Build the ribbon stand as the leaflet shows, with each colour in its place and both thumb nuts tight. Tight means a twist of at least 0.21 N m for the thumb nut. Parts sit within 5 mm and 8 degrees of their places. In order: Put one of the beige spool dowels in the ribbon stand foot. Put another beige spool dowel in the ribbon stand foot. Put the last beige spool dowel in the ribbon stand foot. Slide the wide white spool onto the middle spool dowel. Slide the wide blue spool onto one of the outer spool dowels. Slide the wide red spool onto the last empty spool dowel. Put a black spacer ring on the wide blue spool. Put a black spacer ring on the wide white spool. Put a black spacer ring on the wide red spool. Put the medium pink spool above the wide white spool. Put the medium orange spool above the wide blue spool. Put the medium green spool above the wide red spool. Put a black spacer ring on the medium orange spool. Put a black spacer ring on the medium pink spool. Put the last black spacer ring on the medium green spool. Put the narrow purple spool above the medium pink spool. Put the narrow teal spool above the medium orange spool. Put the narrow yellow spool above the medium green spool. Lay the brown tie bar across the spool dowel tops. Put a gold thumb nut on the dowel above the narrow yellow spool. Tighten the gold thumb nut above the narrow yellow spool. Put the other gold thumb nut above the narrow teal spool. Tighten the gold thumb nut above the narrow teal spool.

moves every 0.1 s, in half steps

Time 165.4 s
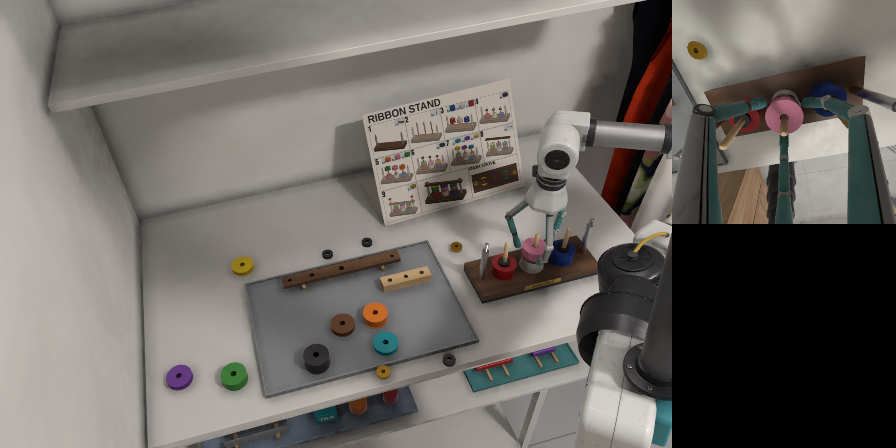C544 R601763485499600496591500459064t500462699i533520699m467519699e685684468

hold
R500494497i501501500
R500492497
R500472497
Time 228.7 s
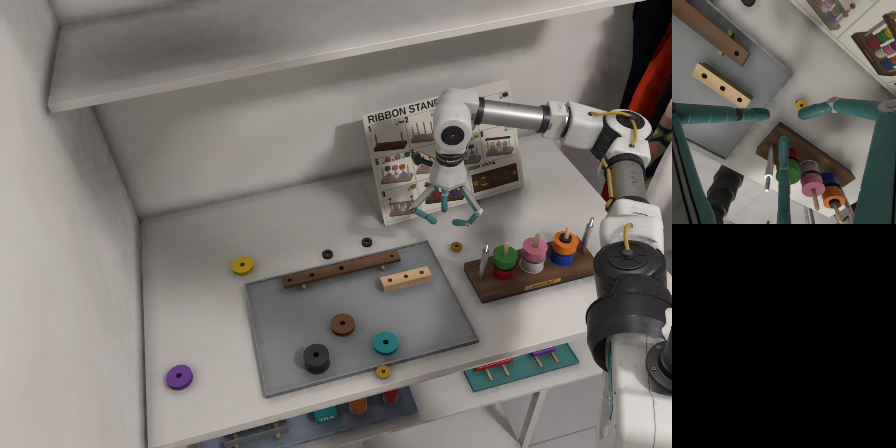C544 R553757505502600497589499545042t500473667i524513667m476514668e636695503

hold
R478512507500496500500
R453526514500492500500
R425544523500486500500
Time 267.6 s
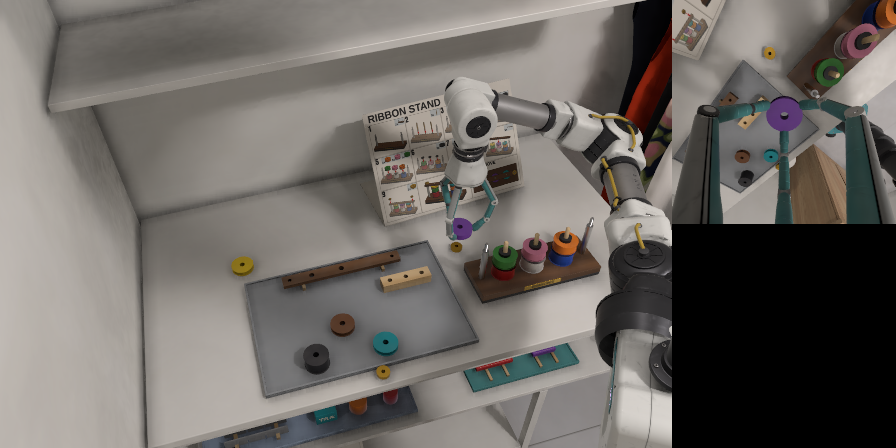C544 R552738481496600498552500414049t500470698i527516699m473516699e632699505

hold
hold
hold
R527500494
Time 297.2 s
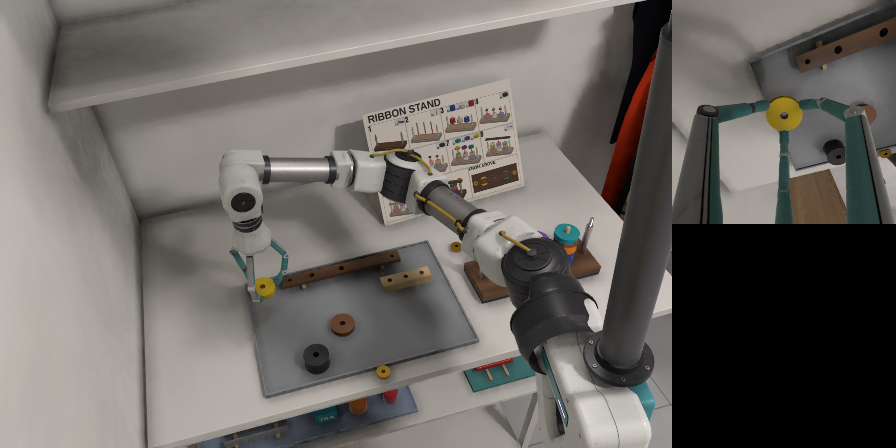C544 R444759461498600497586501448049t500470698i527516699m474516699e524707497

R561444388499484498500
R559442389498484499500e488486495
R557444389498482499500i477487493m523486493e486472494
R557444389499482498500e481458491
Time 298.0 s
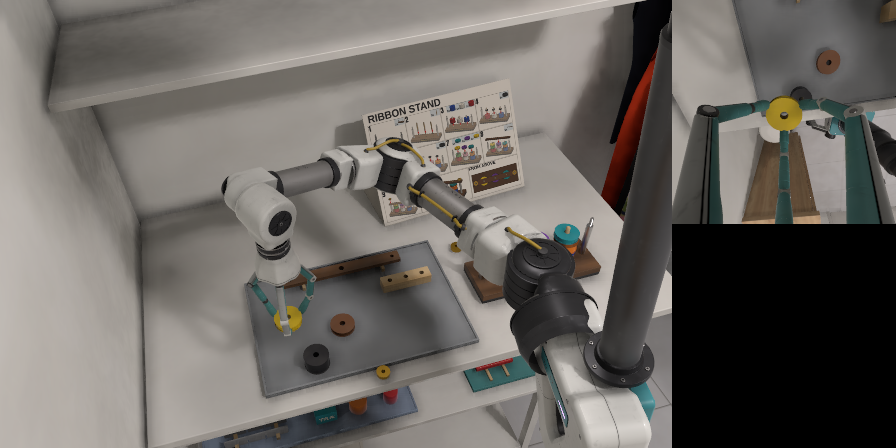C544 R462743428498600497593500464048t500470698i527516699m474516699e518696493

R540462430e484466488
R526476455498496499500e491478492
hold
hold
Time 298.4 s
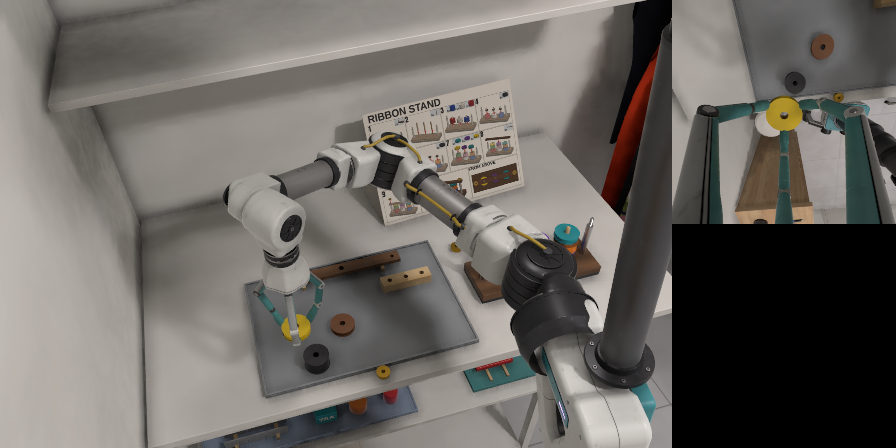C544 R467738419499600496594500467048t500470698i527516699m474516699e515691491

hold
R502498499
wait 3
R501498498
hold
hold
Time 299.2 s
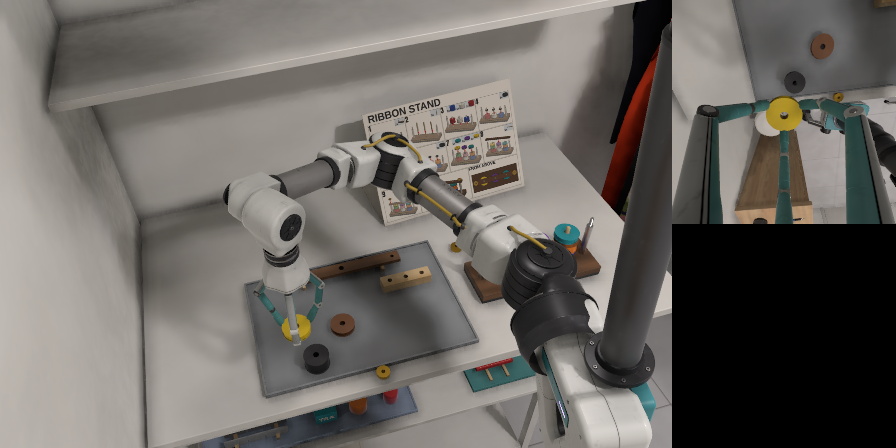C544 R467738419499600496594499467048t500470698i527516699m474516699e515691491

B500500498
B500500492
R502498499 B500501483
B500501474
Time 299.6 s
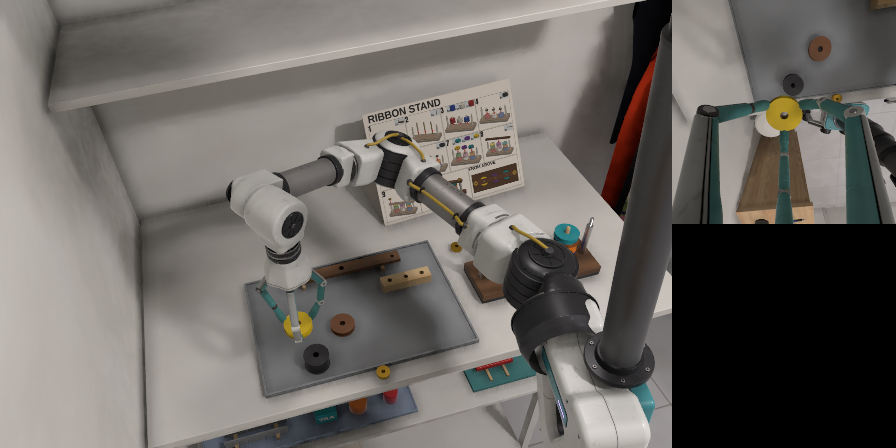C544 R469738422499600496594499465048t500470698i527516699m474516699e518691493

B499501465
B499501456
B499502448
B499502441
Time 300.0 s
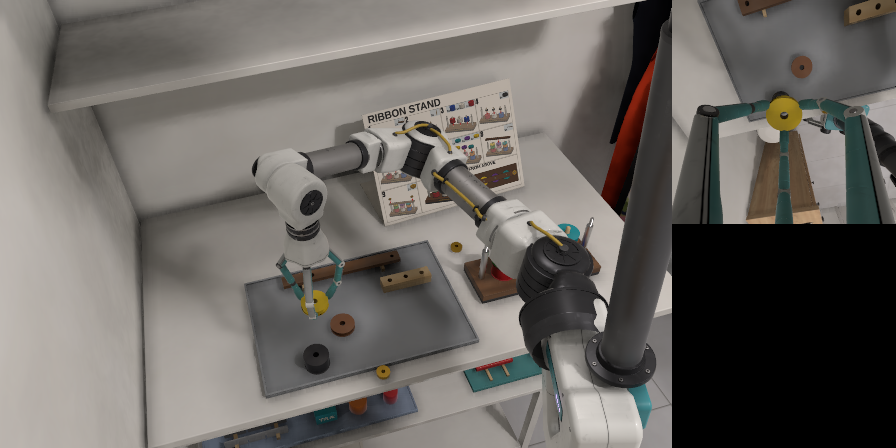C544 R477738436499600496589499454049t500470698i527516699m474516699e535691500

B499502434
B498502428
B498502424
B498502421
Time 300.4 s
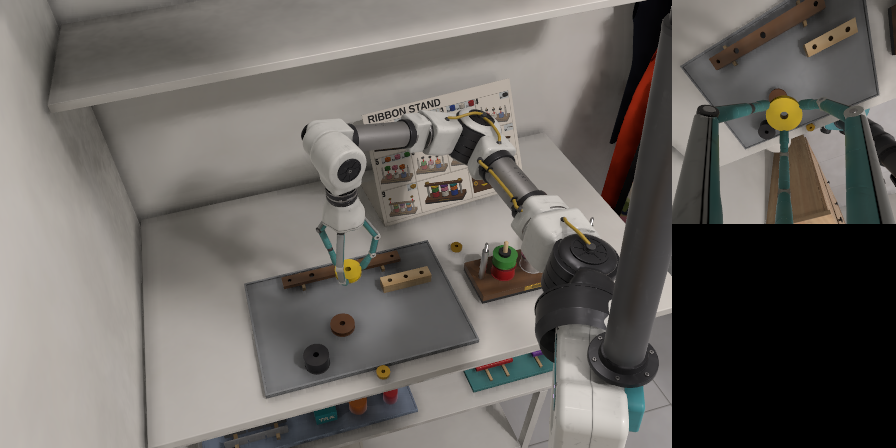C544 R494738456498600496577499437049t500470698i527516699m474516699e564691507

B499502418
B498503415
B498503414
B498502415
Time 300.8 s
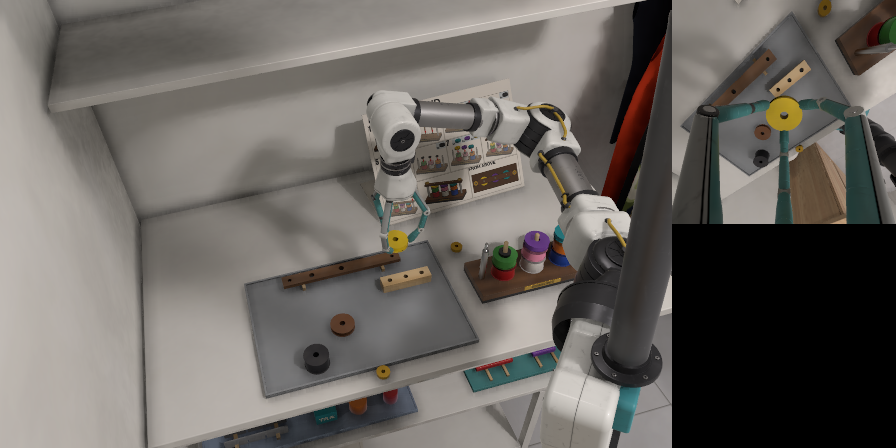C544 R520738476497600497560499420049t500470698i527516699m474516699e600691508

B499502417
B499502420
B498503423
B498502428
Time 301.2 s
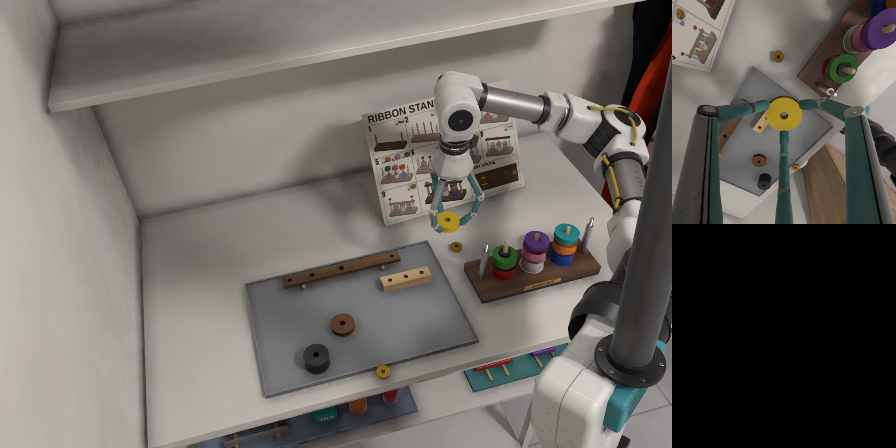C544 R549738488496600498539499408049t500470698i527516699m474516699e634691501

B499502433
B499502439
B499502446
B499501454
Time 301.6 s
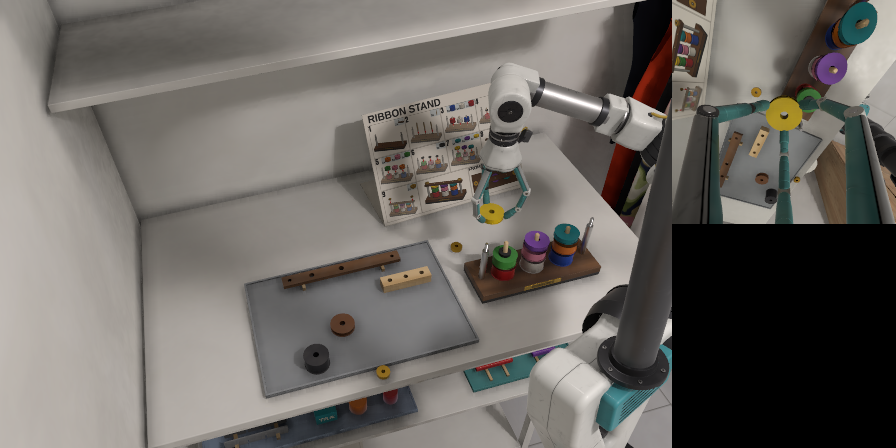C544 R572738493496600498522499402049t500470698i527516699m474516699e659691490

B499501463
B499501472
B500501481
B500500490
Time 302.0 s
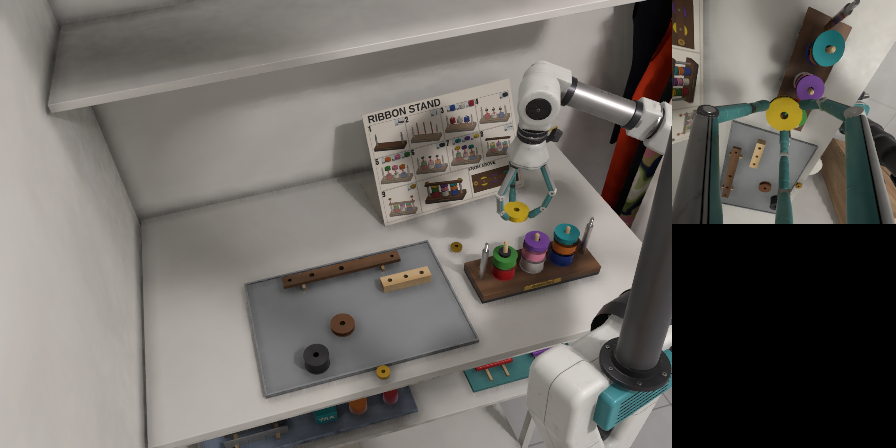C544 R584738493496600499513499401049t500470698i527516699m474516699e670691483

hold
hold
R497498493
R484502477500498500500
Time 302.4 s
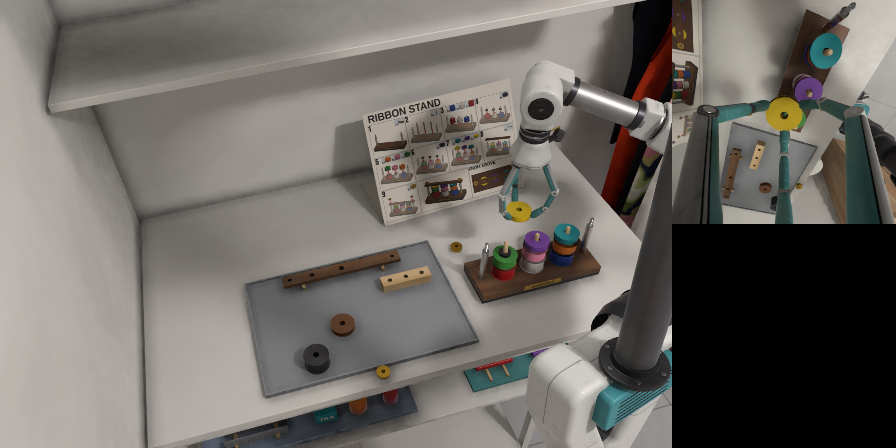C544 R585738493496600499512499401049t500470698i527516699m474516699e671691482

R467508456500494500500
R450514435500488500500
R442516423500486500500
R446516426500486500500
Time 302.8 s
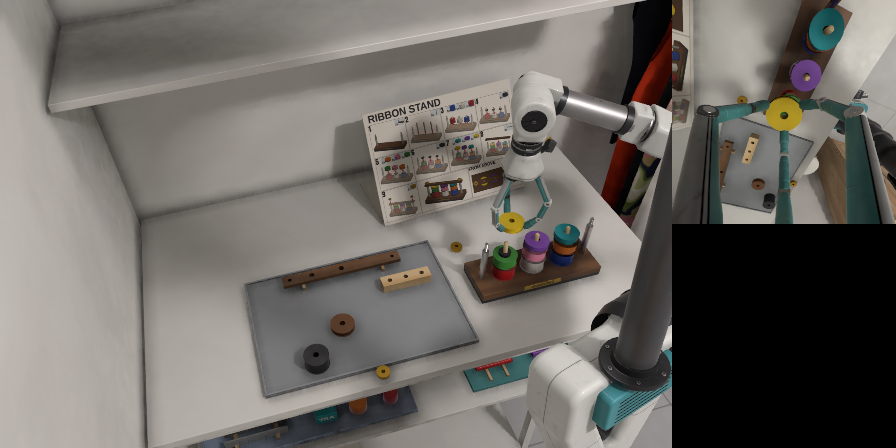C544 R579741485496600499518499402049t500470698i527516699m474516699e666692485

R456512438
R469508458
R480504472500498500500
R489502484
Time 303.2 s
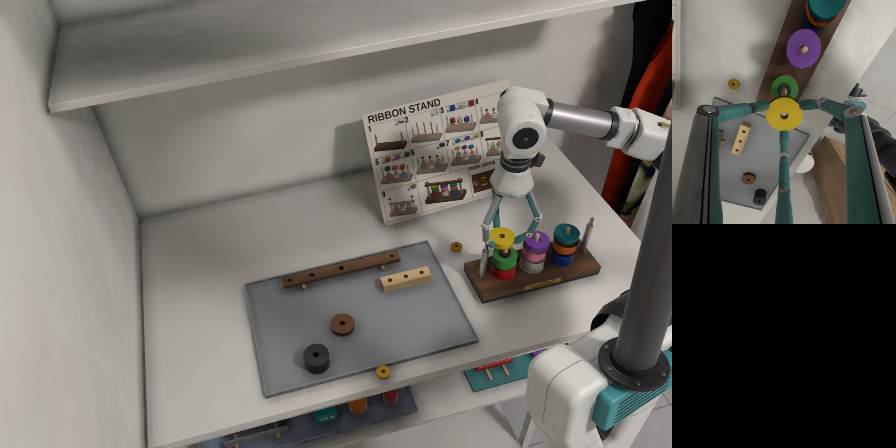C544 R573743477496600499521500402049t500470698i527516699m474516699e660693487

R493500491
hold
R497498495
hold
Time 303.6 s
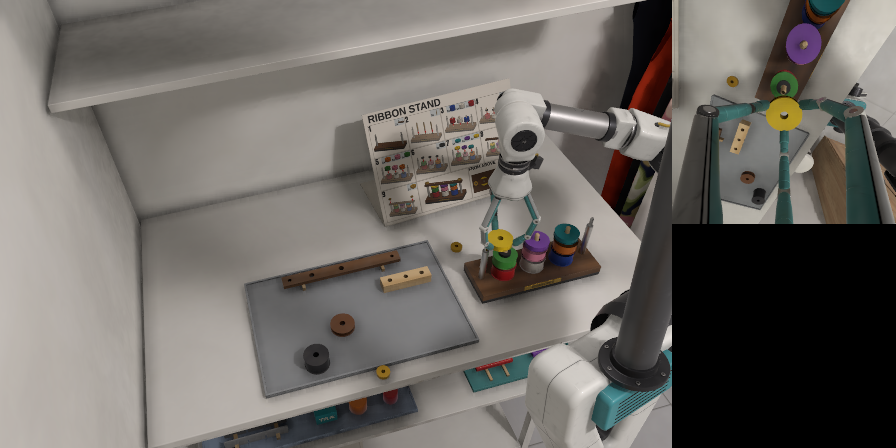C544 R572743476496600499522500402049t500470698i527516699m474516699e659693487

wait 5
R501498496
hold
hold
hold
R511498508
R522498516
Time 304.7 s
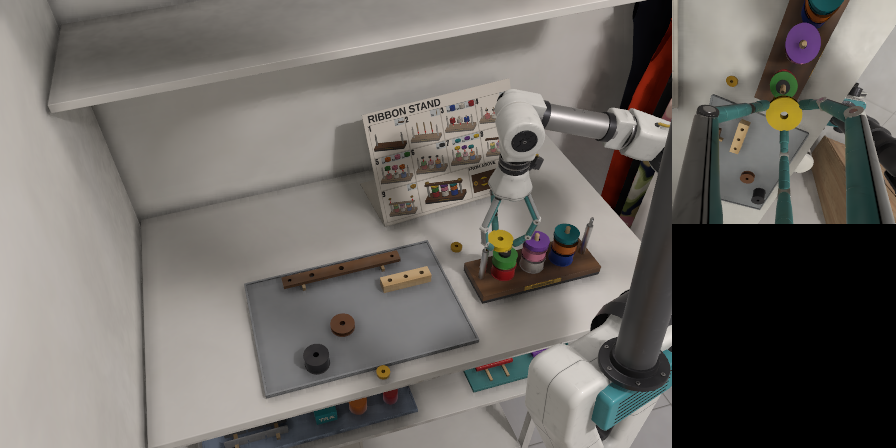C544 R572743475496600499522500402049t500470698i527516699m474516699e660693487

R529500521
R527504521
R520510516
R512514510
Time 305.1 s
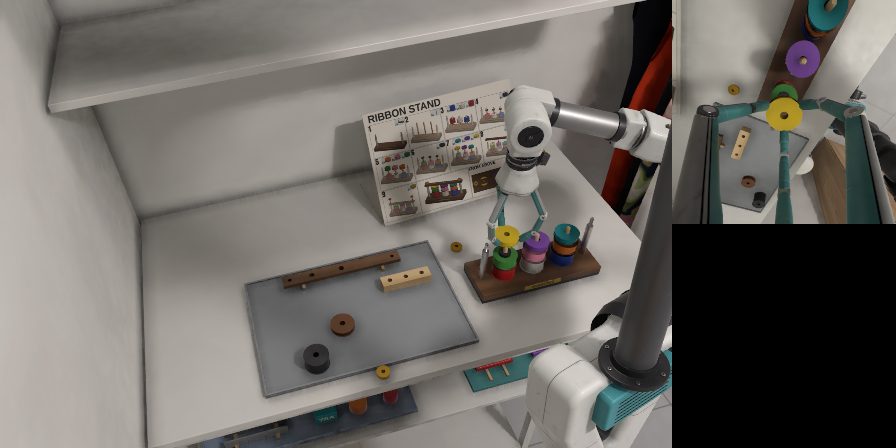C544 R577744480496600499522499402049t500470698i527516699m474516699e664694485

R508518503
R504518501
R500518498
R498516498
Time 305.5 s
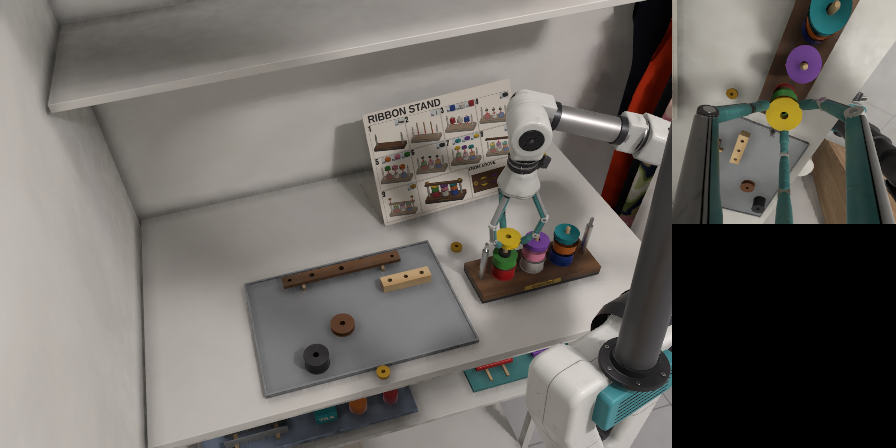C544 R578747480496600499522499402049t500470698i527516699m474516699e666695485

hold
R499504496t500515497m523486492
hold
hold
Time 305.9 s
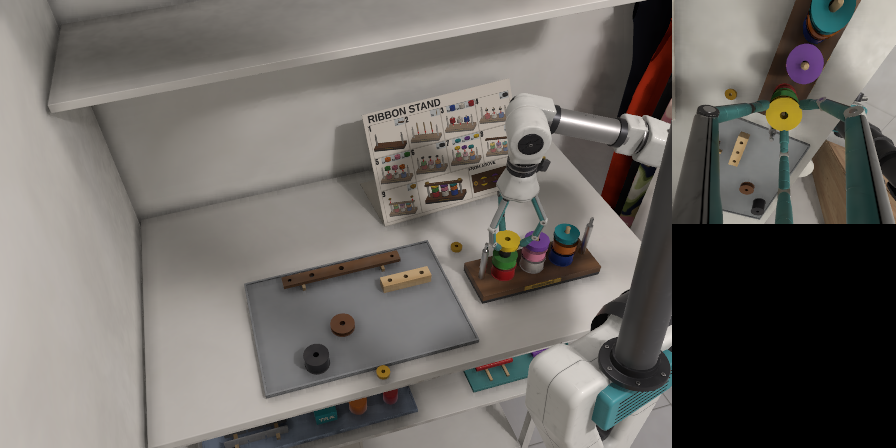C544 R578749480496600499522500402049t500469698i527516699m474515699e666696485

hold
R498512498
R498524498
R500534498
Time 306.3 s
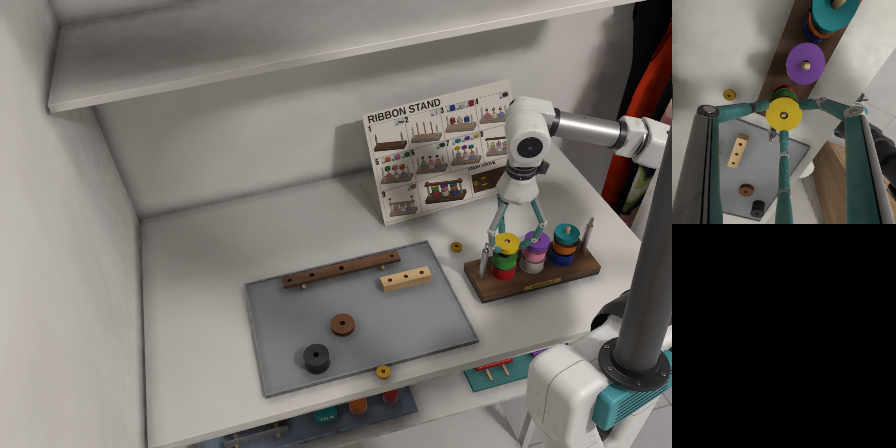C544 R578751480496600499522499402049t500469698i527515699m474515699e666697485

R498534498e513508494
R499526496i478488493m522487493
R499514496
hold
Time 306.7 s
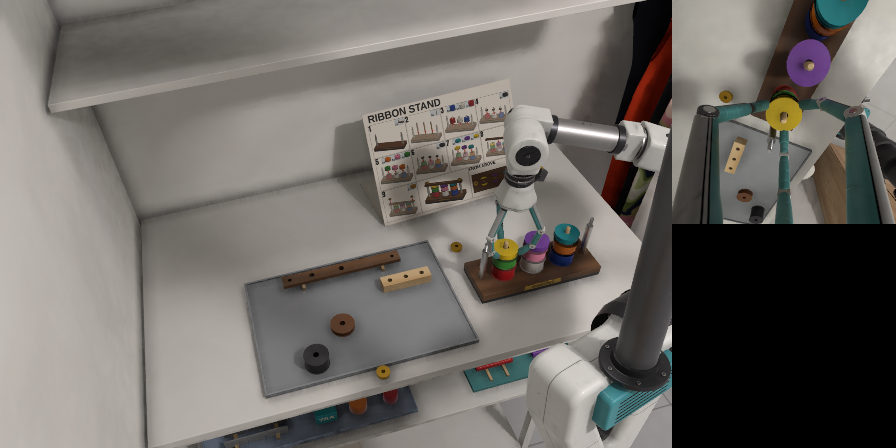C544 R578755480496600499522500402049t500469698i527515699m474515699e667697484

R500500498
R500500498
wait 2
R504500499
R508500499t500512498i483491496m517490495
R508500499t500504500i494497499m506496499
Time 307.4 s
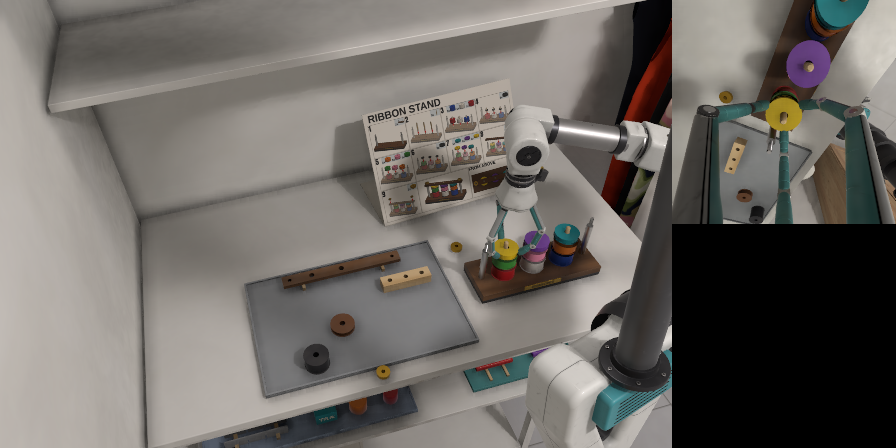C544 R578756480496600499522500402046t500470698i525515698m475514698e668698484

Rt500498500i503501500m498502500
Rt500495500i506503501m495504501
Rt500494500i506503500m494504500
Rt500492501i507504501m492504501
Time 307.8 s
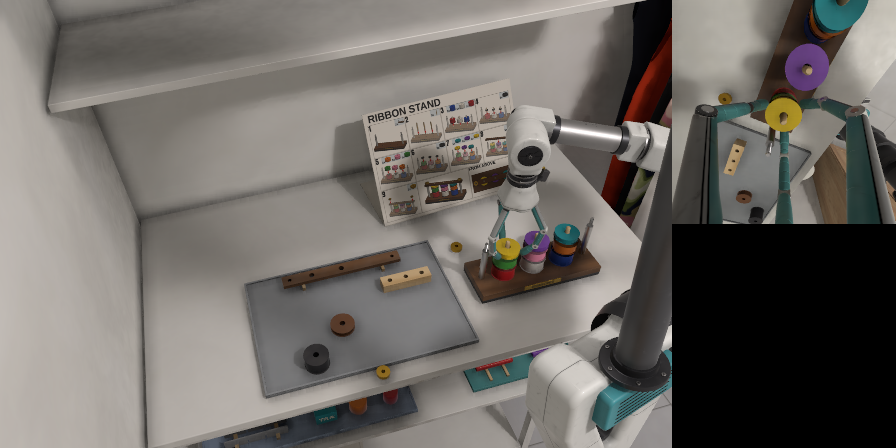C544 R579756481496600499522499402055t500466699i529517699m471517699e669698483

Rt500493501i506503501m493503501
hold
Ri502501500m498501500
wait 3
R498494498
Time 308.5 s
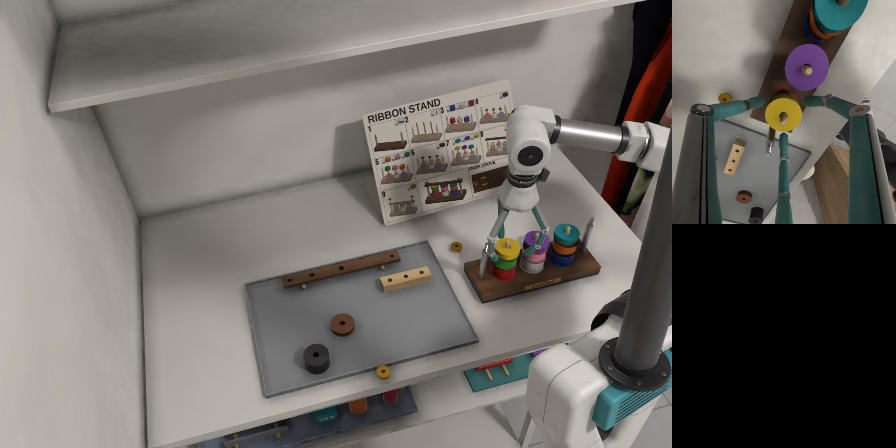C544 R579756481496600499522499402069t500459700i535520700m464520700e668698484

R498484498t500502500i498499500m503499500
R498456498t500506499i493496499m507496499
R498426498t500502500i498499500m502499500
R490396498500498500500
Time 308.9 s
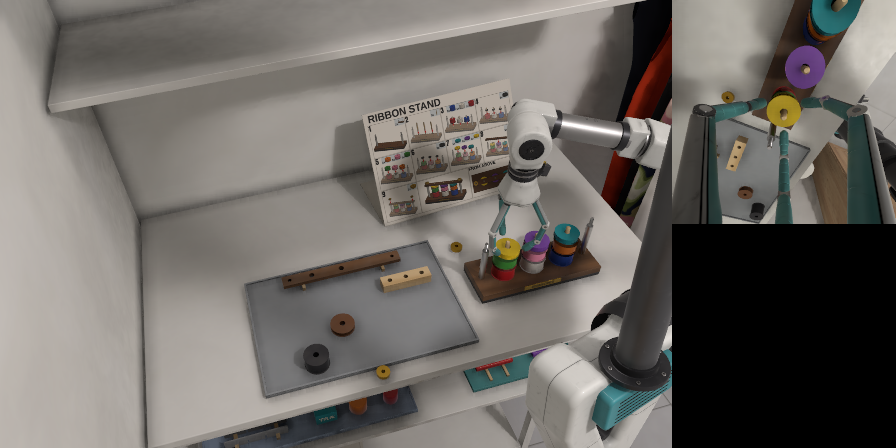C544 R579751481496600499522500402060t500463699i531518699m469518699e668696484

R478386500e472440509
R441416502e440442520
R406460506500498500500e414460528
R379506508500496500500e393484532
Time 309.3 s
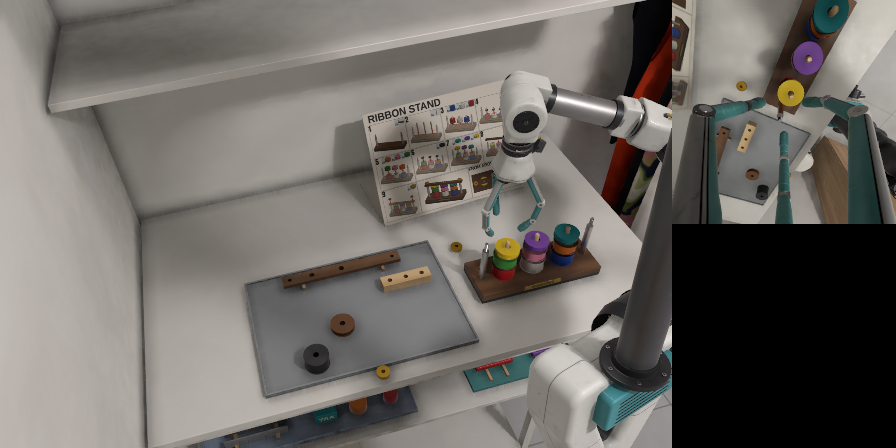C544 R571736481496600498523499403064t500462699i533519700m467519700e659687487

R368534512e385506531
R368544510e386512525
R370550510502498500500
R370550512
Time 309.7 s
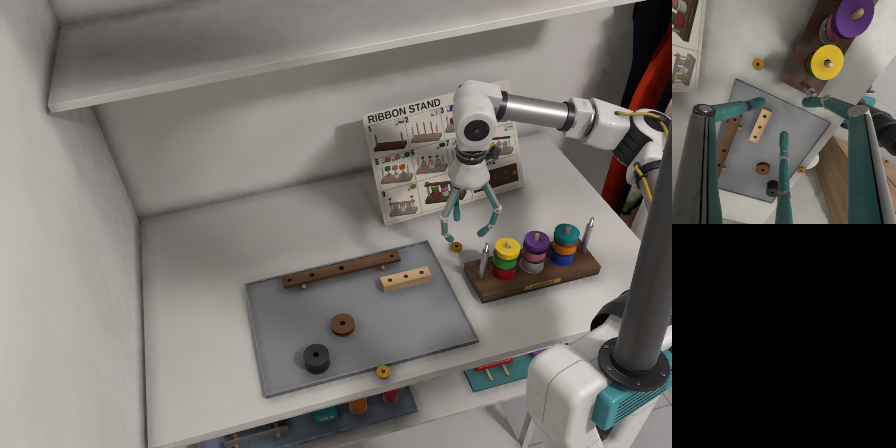C544 R550743483497600498524499403064t500462699i533519700m467519700e638688492

R370550512502496502500
R368550510
R368550510502496502500
R366548510
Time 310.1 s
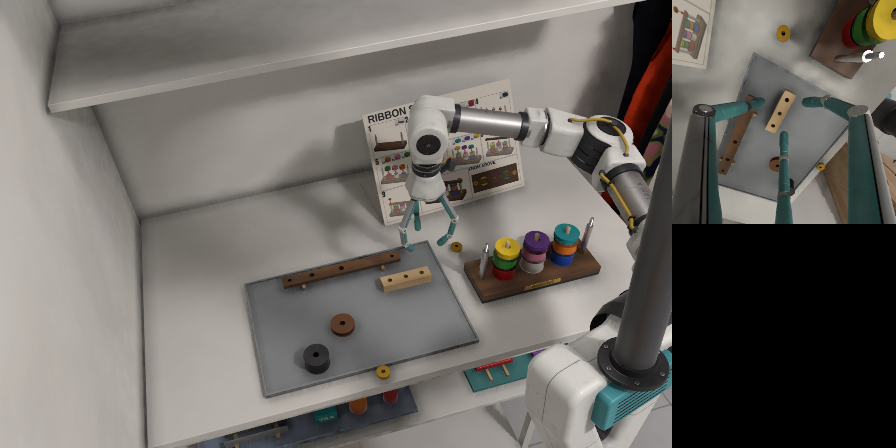C544 R528751486497600498526499403064t500462699i533519700m467519700e618691492

R366550509
R366548509502498502500
R366550509502496502500
R369550508
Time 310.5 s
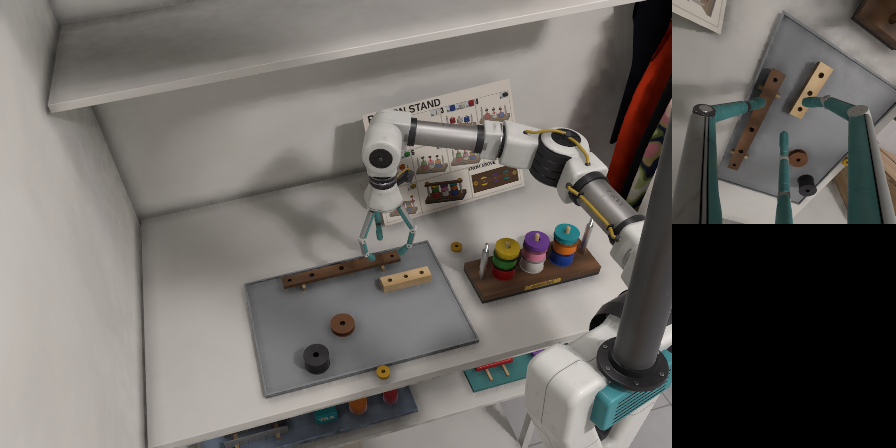C544 R506760488497600497528498404064t500462699i533519700m467519700e597694488

R375548509
R393542508504498503500
R416536506
R447526503
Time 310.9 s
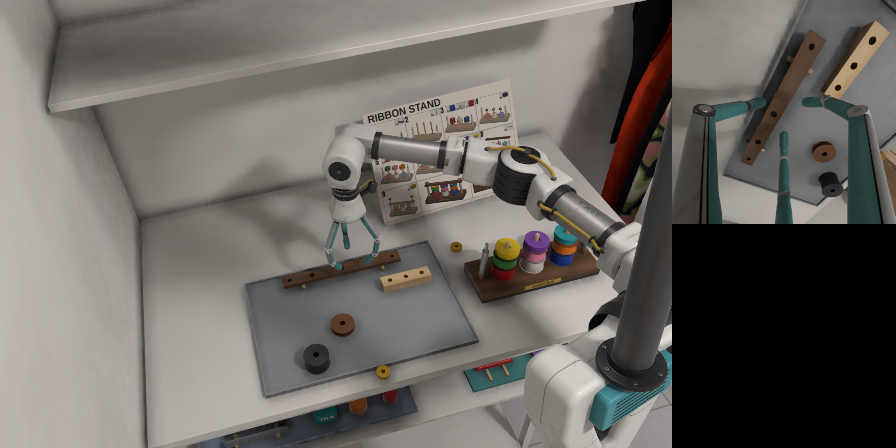C544 R488768489497600498529499404064t500462699i533519700m467519700e578697479

R469516501
R486508500
R494504499
R498502498
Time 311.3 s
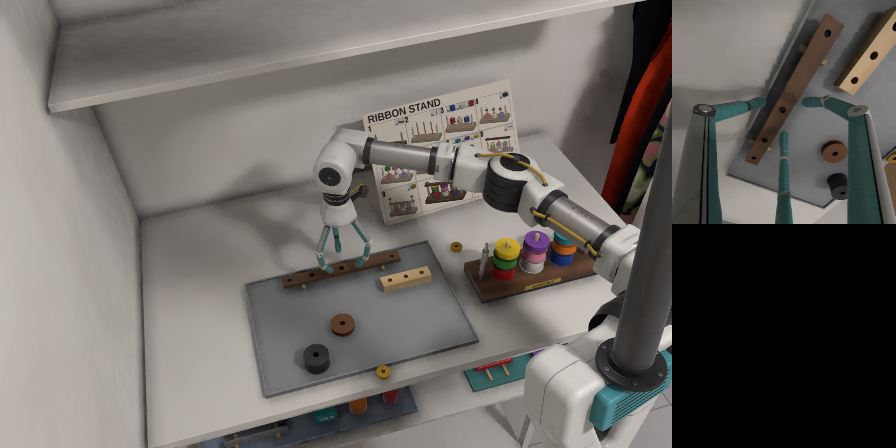C544 R484770489496600498529500404064t500462699i533519700m467519700e574698477

hold
hold
hold
hold
R497510491500498500500
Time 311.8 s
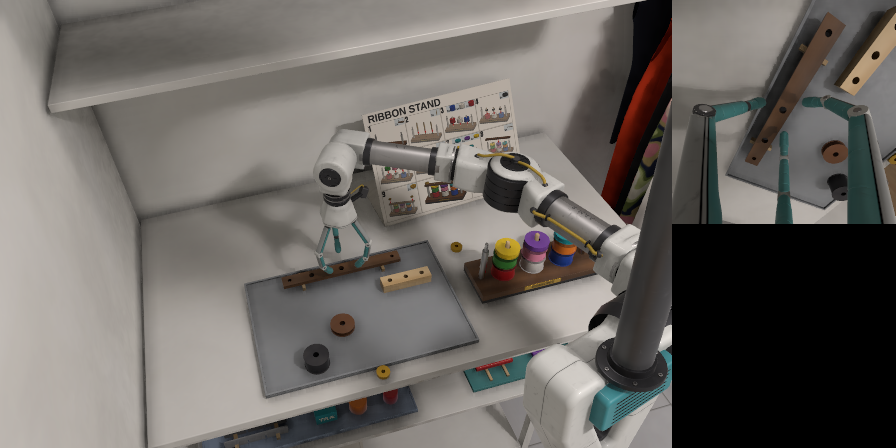C544 R484770490496600499529500404064t500462699i533519700m467519700e574698477

R498520486
R498532486
R500532490500498498500
R499526494
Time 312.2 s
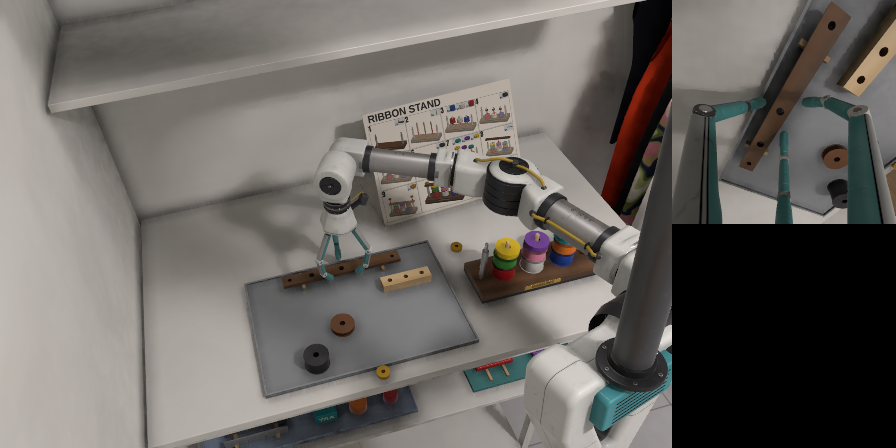C544 R484775488496600498530500405064t500462699i533519700m467519700e574700477

R499518496
hold
hold
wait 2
Rt500505500i496497500m504497500
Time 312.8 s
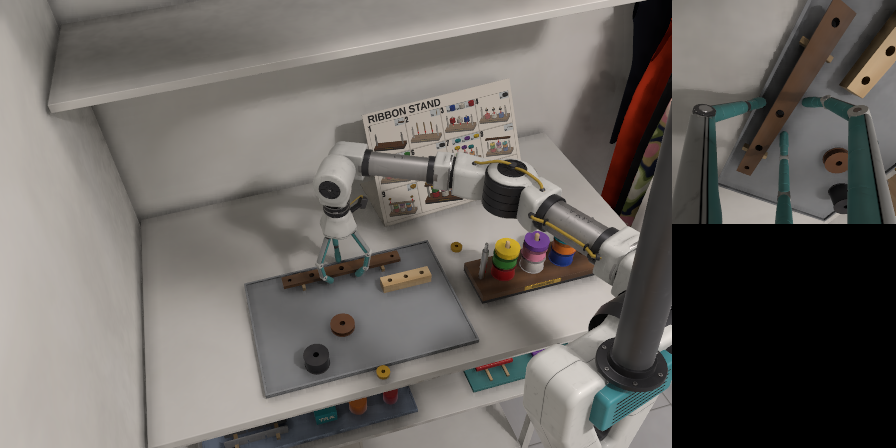C544 R483777488497600498531500405064t500462699i533519700m467519700e574702476

R500500498
Rt500505500i495497500m505497500
Rt500505500i495498500m505498500
Rt500505500i495498500m505498500
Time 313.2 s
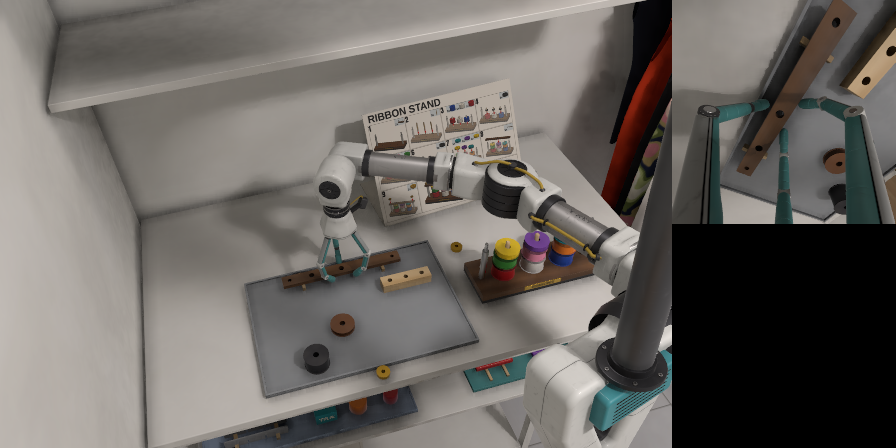C544 R483778488497600498531500405052t500468700i528516700m472516700e574702476

Rt500505500i495497500m505497500
Rt500505500i495497500m505497500
Rt500505500i495497500m505497500
Rt500500499i500499500m505497500
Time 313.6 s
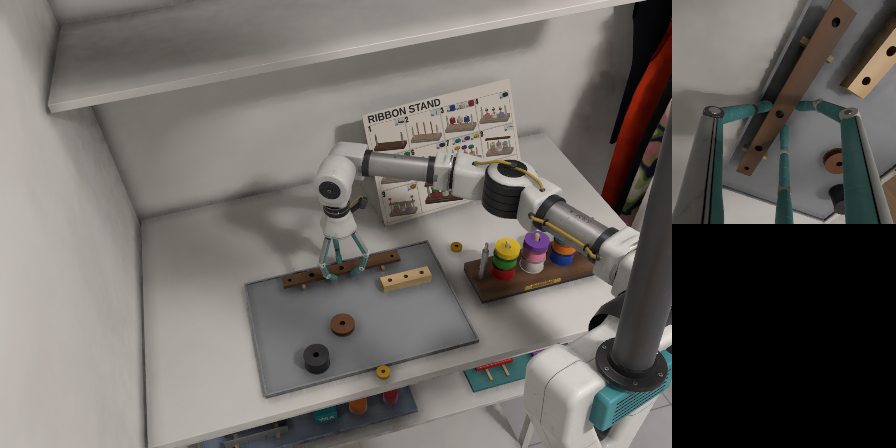C544 R484778488497600498531500405039t500473700i522513700m478514700e574702476

Rt500499500m505496500
R498492498m505496500
R503482496m505496499
R525468494t500505499i494497499m505496498
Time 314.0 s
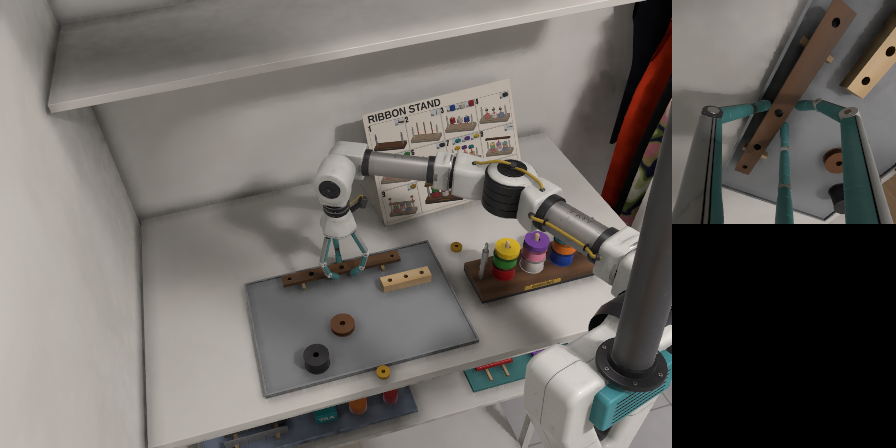C544 R484777488497600498531499405038t500471700i523513700m483511700e574701476

R554456491t500514496i484491495m513491495
R589446489t500522493i476486491m520486491
R612440485t500524492i481486492m521484490
R627436483i492486496m512483493
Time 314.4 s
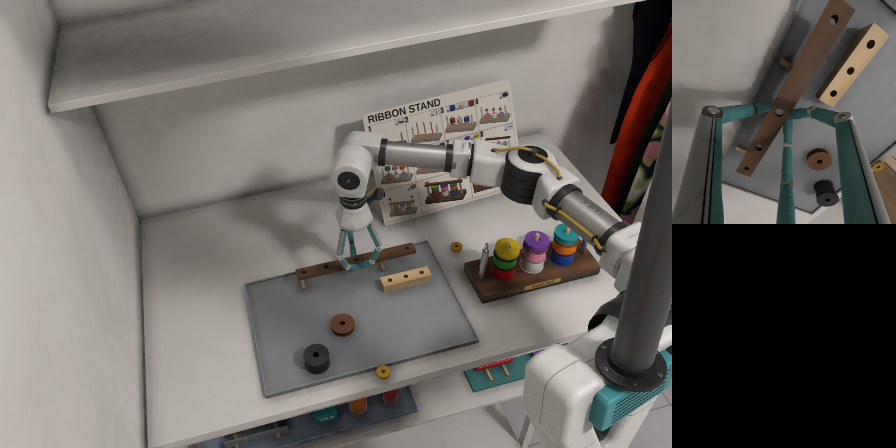C544 R493771487496600499530500405021t500473699i507510696m495510696e587698484

R631434484t500521493i499485497m505482495
R630434486t500521494i499484497m504480495
R628436486i498484497m502480496
R628436486i499485497m501481496
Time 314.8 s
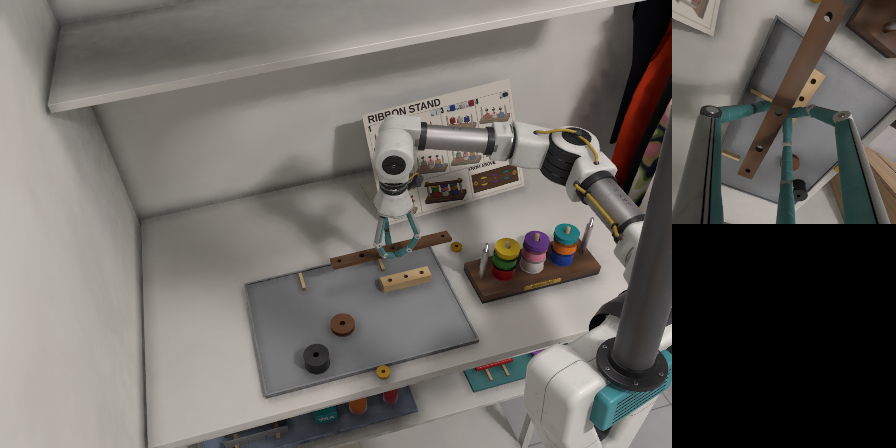C544 R517759485496600499531501405020t500472699i508508696m496509696e608694491

R629436484t500523493m500481496
R629436482t500524493i501485498m499481497
R629436482
R629436482i503485498m498480497
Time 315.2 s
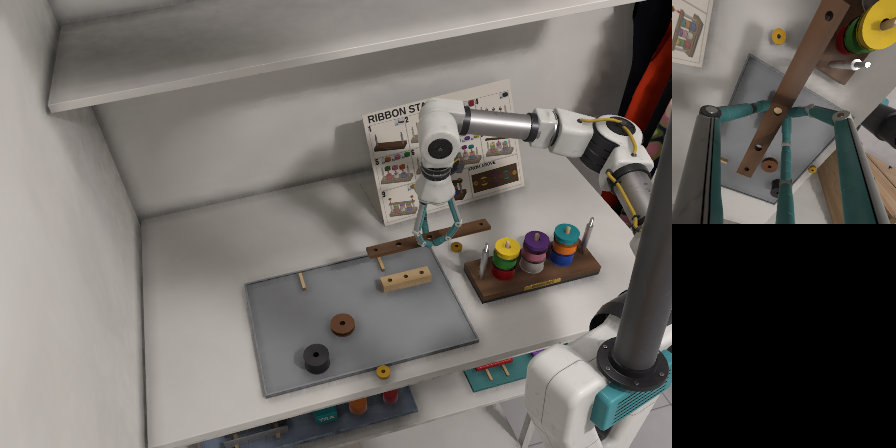C544 R538749483496600499531501405020t500471699i508507696m496507696e628690492

R629438484e624476487
R628440486e623480481
R629440484498502500500e624480473
R631444482e626474463
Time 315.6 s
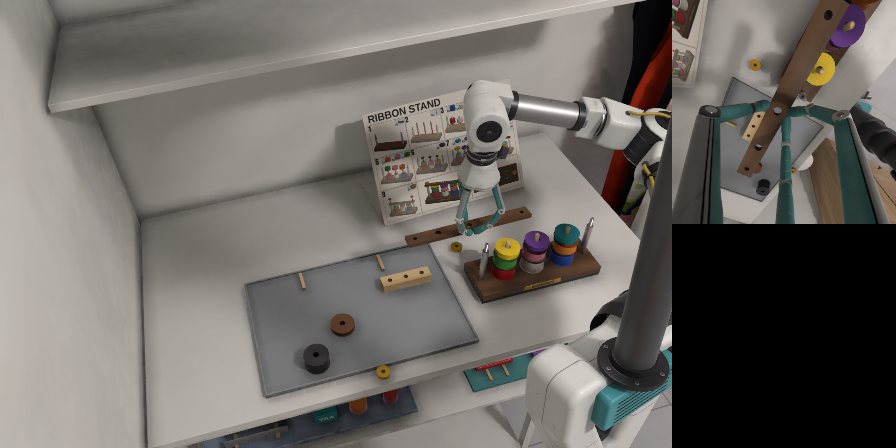C544 R560739481495600499530500405020t500470699i509506696m496507696e648686490

R631450480e627476455
R634460478e631488447
R636474479
R631500482
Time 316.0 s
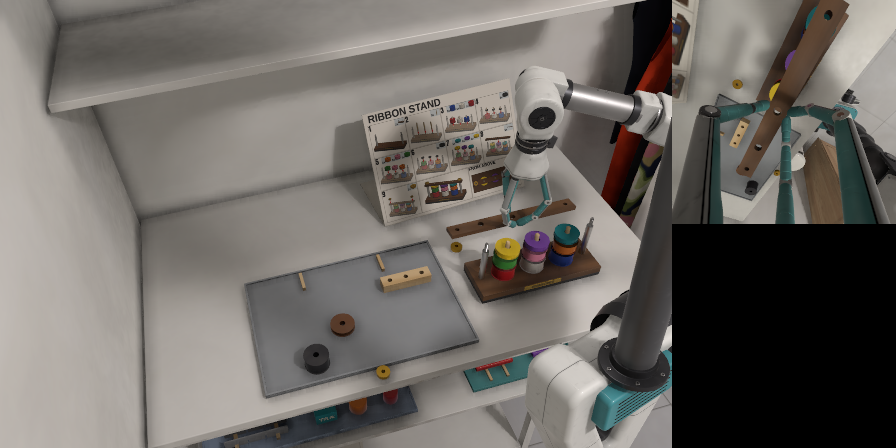C544 R582732478495600499530500405020t500470699i509506696m495507696e670684482

R620526484
R590548487t500526492i503485498m498482497
R555558489
R523548494
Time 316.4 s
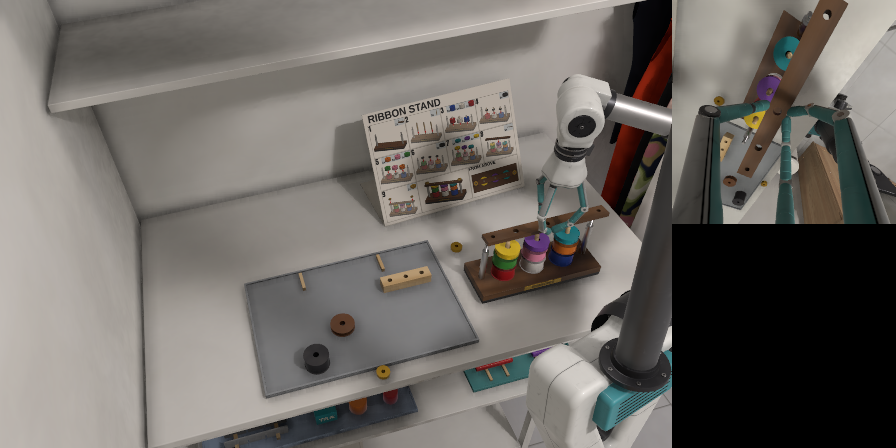C544 R599739476495600498530500405020t500470699i509506696m496507696e686689473

R507532497
R500516498
hold
R498502498
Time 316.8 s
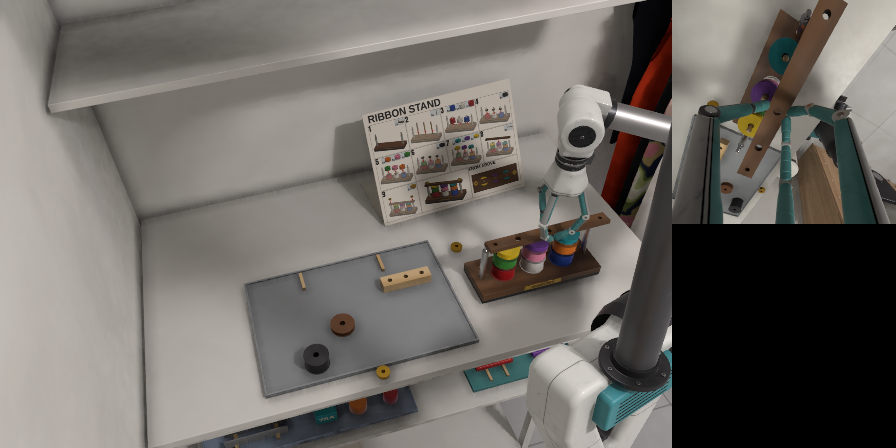C544 R600743476496600498530499405020t500470699i509506696m496507696e687691472

hold
hold
hold
R494498509500502498500
R489498518503504496500
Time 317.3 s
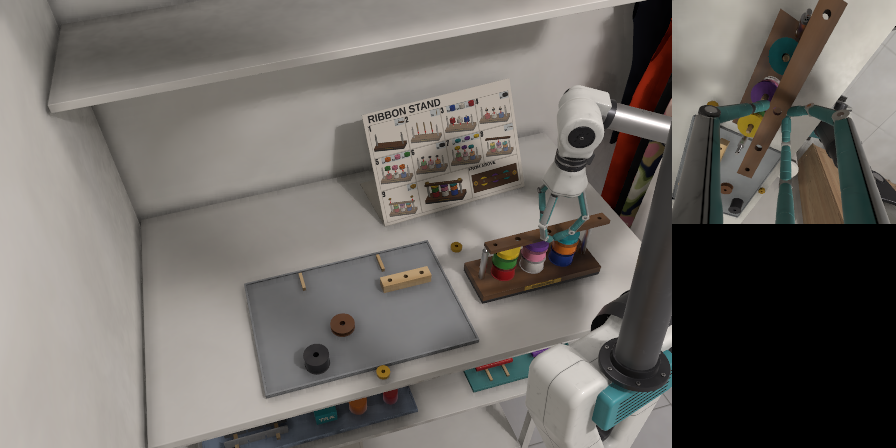C544 R600743476496600498530499404020t500470699i509506696m496507696e687691472

R485500526503506494500
R488502524503506494500
R491504519501506496500
R494506513
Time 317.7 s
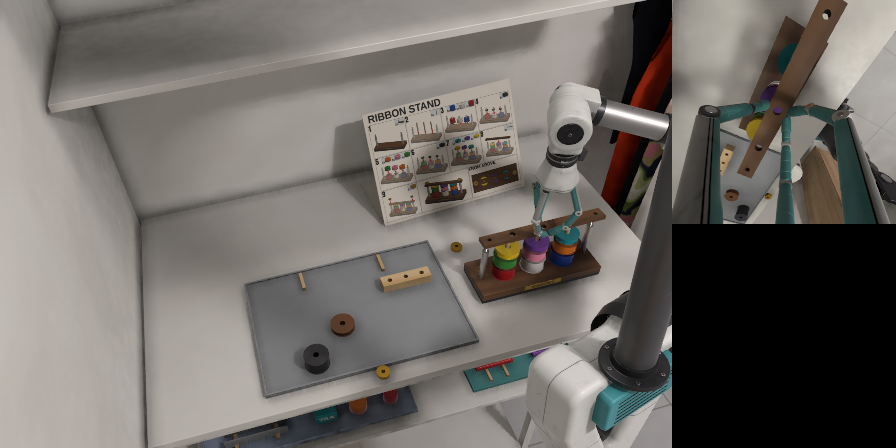C544 R598744481499600499527500404020t500470699i509506696m496507696e684691474

R495508505
R498510502
R498510498
R500510498
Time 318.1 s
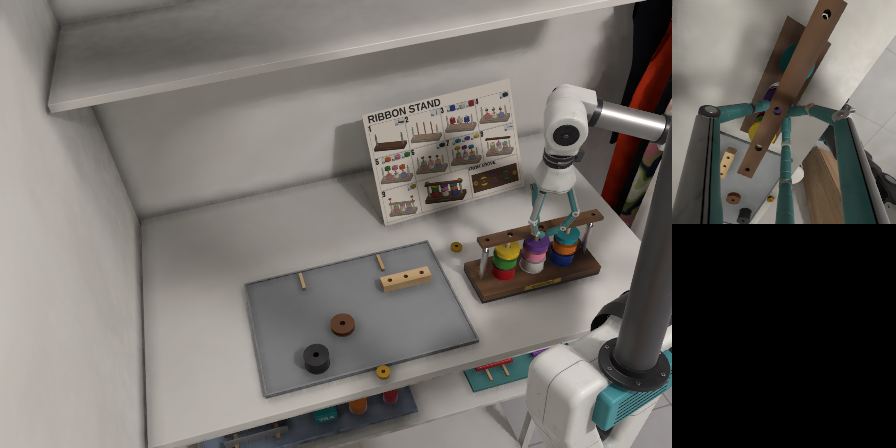C544 R597746482499600499526499403020t500470699i509506696m496507696e683691475

R500508498
R498508498
hold
hold
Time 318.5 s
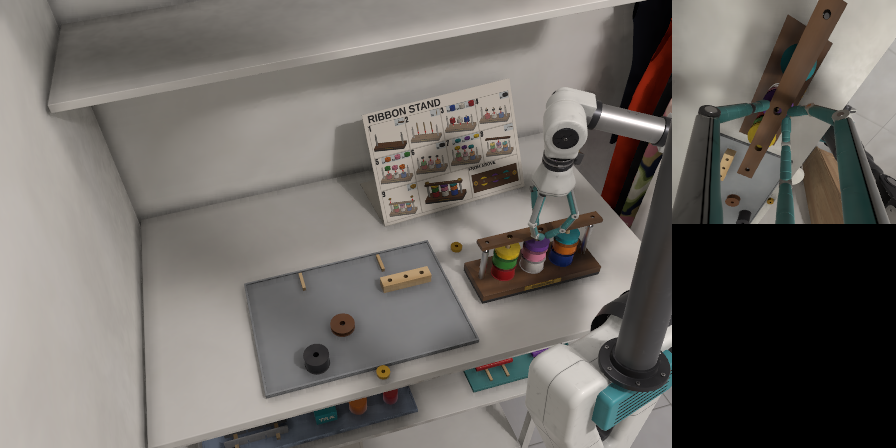C544 R597748482499600499526499403020t500470699i509506696m496507696e684692475

hold
hold
R501500496
R501504496
R500508498
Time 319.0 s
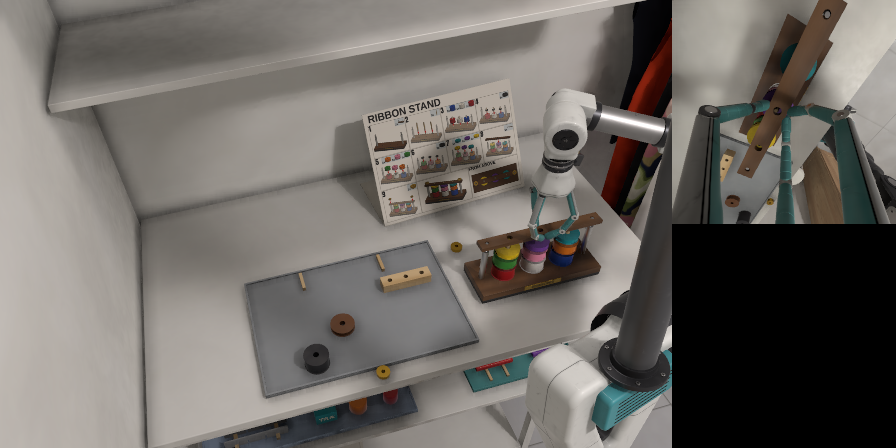C544 R598749482499600499526499403020t500470699i509506696m496507696e684692474

R498510498
R498512498
R498514498t500526492i500487497e505498495
R500496498t500523495i483493493m515490493e505504497
